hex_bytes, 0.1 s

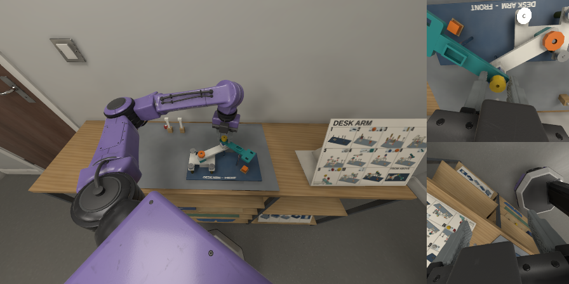R 468 318 21, 0 100 0, -64 0 -77, 94. L 47 462 387, 0 100 0, -97 0 25, 35. Base. Head 34 52. Camera 620, 0 78 62, 100 0 0

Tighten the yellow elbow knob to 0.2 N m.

800800800800800800000800800800800804546A06800800800800800
